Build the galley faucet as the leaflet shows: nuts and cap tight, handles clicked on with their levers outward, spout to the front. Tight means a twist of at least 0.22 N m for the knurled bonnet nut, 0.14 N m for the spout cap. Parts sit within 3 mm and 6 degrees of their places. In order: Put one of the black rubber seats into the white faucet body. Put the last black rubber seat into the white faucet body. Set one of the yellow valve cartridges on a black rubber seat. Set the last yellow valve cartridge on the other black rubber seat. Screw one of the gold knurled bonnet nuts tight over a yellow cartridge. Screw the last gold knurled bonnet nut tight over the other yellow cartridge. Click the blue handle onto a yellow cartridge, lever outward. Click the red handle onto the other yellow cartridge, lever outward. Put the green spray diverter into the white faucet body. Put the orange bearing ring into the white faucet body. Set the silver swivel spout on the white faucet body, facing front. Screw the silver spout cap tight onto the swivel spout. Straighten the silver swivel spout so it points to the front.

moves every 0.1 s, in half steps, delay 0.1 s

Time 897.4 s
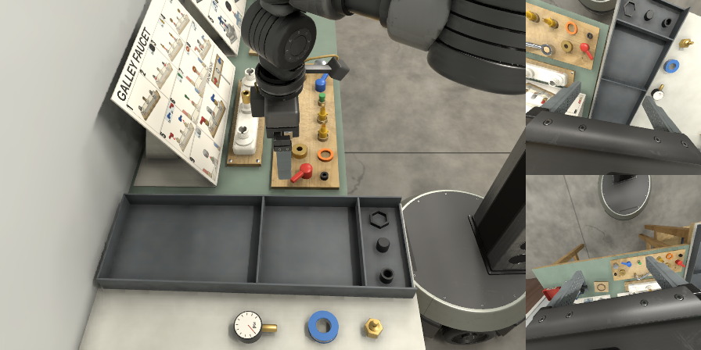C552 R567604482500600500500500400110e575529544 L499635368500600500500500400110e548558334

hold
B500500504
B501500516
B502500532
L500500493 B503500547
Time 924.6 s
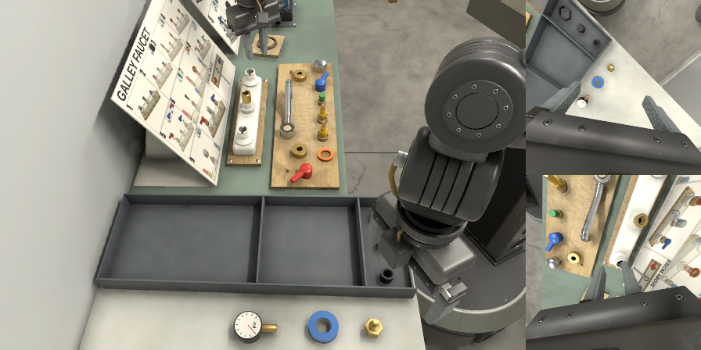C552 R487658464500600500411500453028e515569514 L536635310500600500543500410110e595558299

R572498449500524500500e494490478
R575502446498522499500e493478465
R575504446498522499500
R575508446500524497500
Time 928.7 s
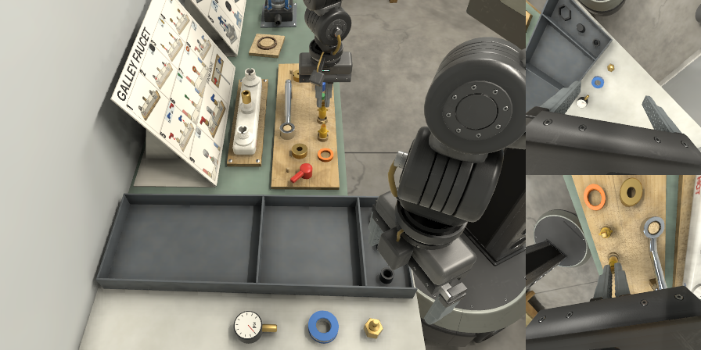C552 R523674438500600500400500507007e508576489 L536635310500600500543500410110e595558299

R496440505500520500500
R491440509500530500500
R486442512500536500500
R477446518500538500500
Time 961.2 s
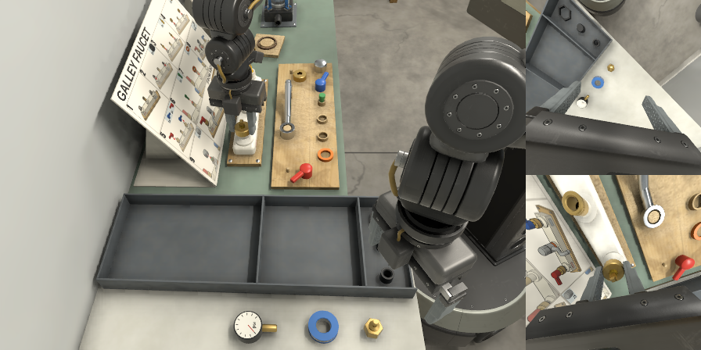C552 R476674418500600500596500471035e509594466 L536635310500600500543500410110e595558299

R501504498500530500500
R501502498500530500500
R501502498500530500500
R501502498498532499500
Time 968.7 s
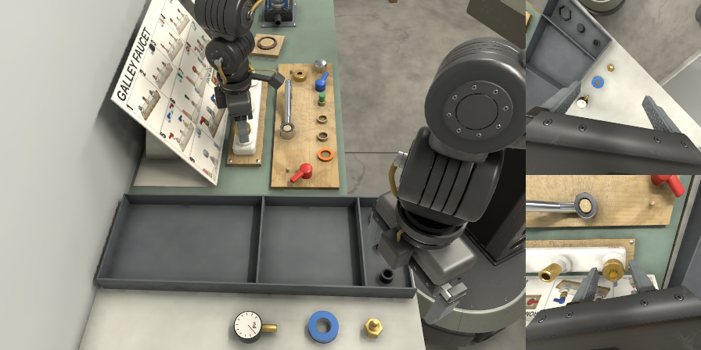C552 R476674418500600500511500401054e509592466 L536635310500600500543500410110e595558299

R500498500500540500500e501482498
R500500500500538500500e501486498
R500500500500524500500
hold
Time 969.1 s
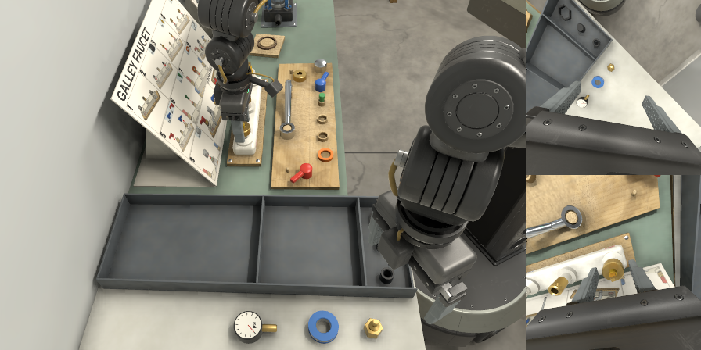C552 R476674418500600500484500401054e509589466 L536635310500600500543500410110e595558299

hold
hold
R502500501500500500496
hold
hold
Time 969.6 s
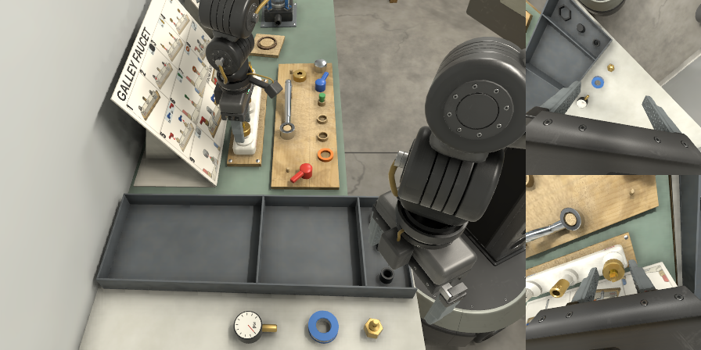C552 R476674418500600500482500402054e509589466 L536635310500600500543500410110e595558299

R500500500500500500506
R500500500500500500506
R500500500500500500506
R500500500500500500506
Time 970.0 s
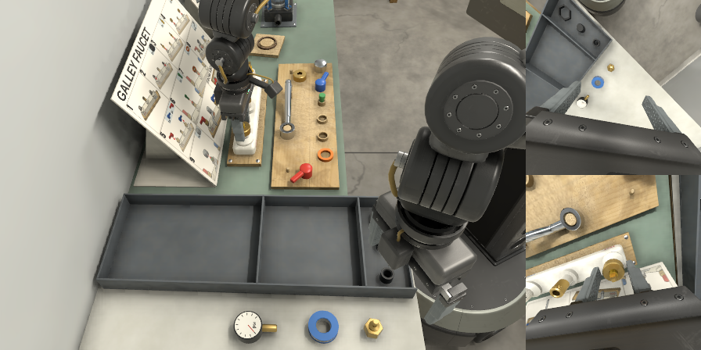C552 R476674418500600500482500402045e509589466 L536635310500600500543500410110e595558299

R500500500500500500506
R501498498500500500506
R503498500500500500506
R500500500500500500506
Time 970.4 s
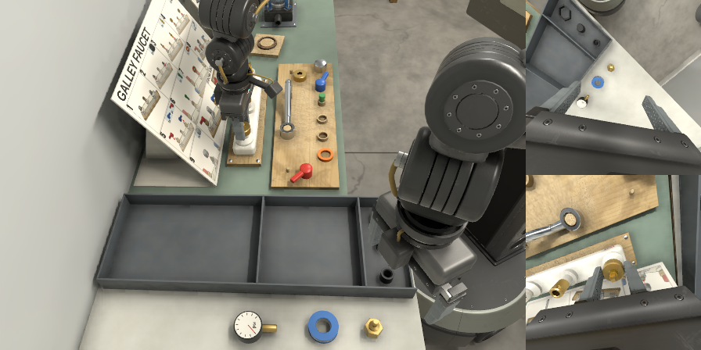C552 R476674418500600500482500402037e509589466 L536635310500600500543500410110e595558299

R499500502500500500506
R500500500500500500506
hold
hold
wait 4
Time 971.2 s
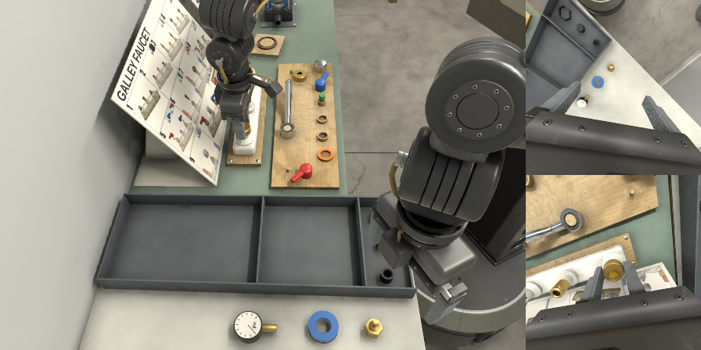C552 R477674418501600500482500402035e509589466 L536635310500600500543500410110e595558299

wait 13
R500500500500508500500
R500500500500522500500
R498500499500528500500
R497500500500520500500
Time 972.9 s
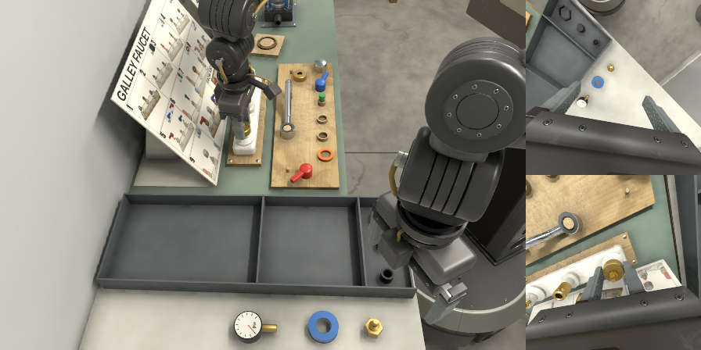C552 R477674418501600500473500404035e509589466 L536635310500600500543500410110e595558299

hold
R500500500500500500500
hold
hold
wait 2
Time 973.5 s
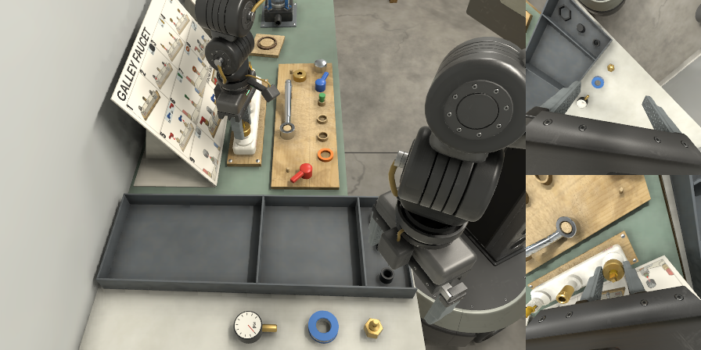C552 R476674418501600500468501405035e509592466 L536635310500600500543500410110e595558299

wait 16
R500500500500500500518
hold
hold
hold
hold
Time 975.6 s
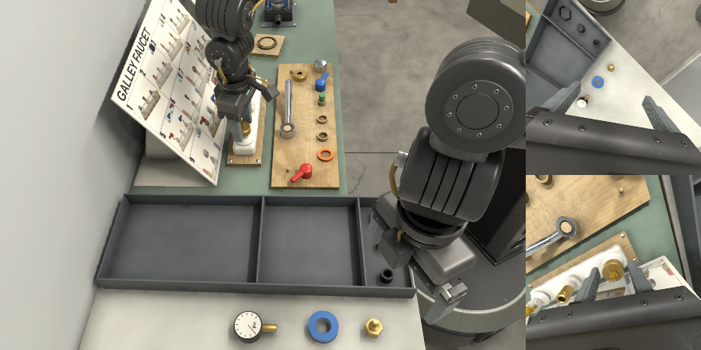C552 R476674418501600500468500405053e509592466 L536635310500600500543500410110e595558299

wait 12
R500500500500496500500
R500500500500482500500
R500498500500468500500
R500498500500460500500
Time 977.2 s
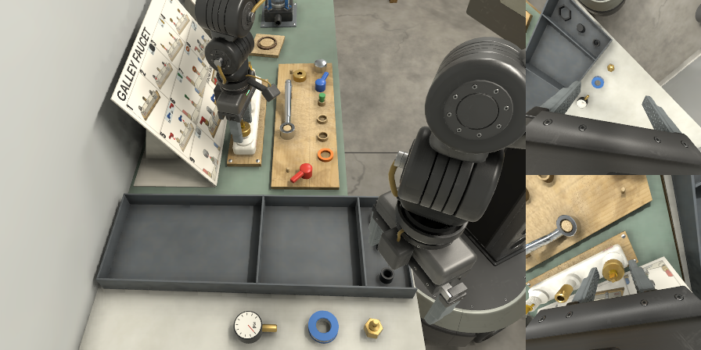C552 R476674418501600500473501404053e509591466 L536635310500600500543500410110e595558299

R502500501500458500500
R502500501500458500500
R500500500500464500500
R498500499500478500500
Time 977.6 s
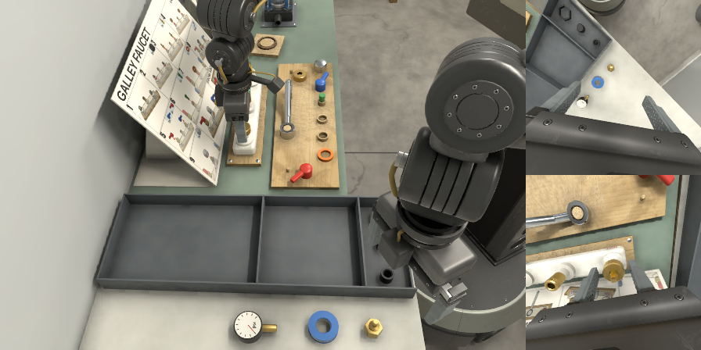C552 R477674418501600501502501400053e509590466 L536635310500600500543500410110e595558299

hold
hold
hold
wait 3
R502498501500500500496
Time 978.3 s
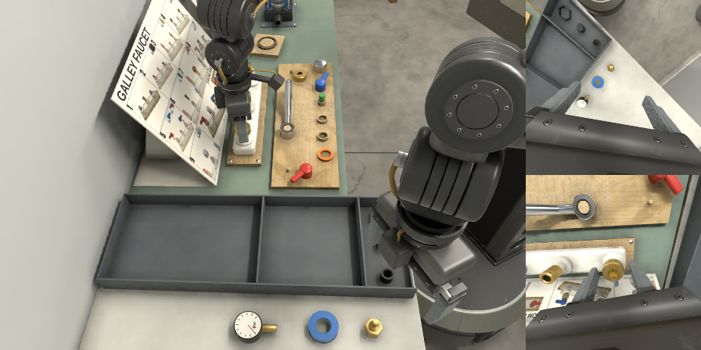C552 R476674418501600501512501401053e509590466 L536635310500600500543500410110e595558299

hold
hold
R499500502500500500496
hold
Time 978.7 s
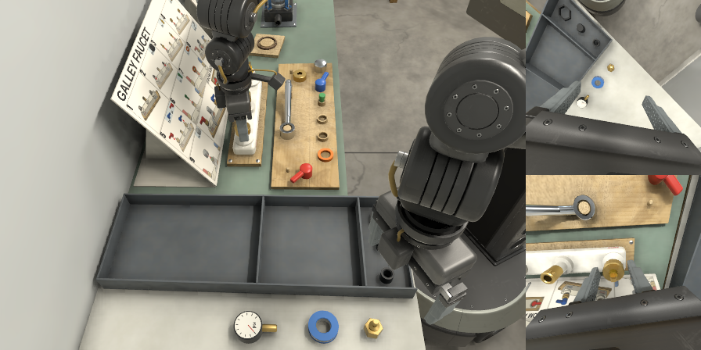C552 R476674418501600501512501401046e509590466 L536635310500600500543500410110e595558299

R500500500500500500496
hold
R500500500500500500496
hold
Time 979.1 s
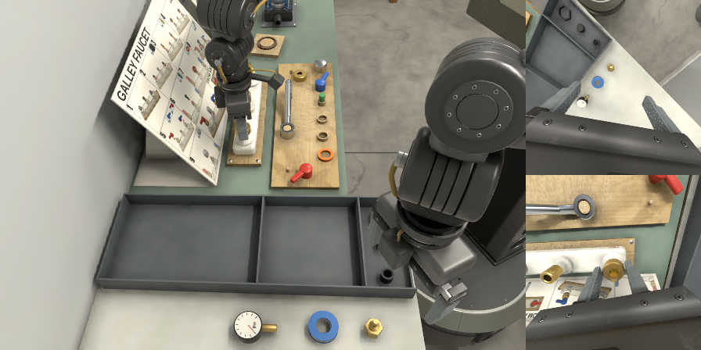C552 R476674418501600501512501401038e509590466 L536635310500600500543500410110e595558299

R500500500500500500496
hold
R502500501500500500496
hold
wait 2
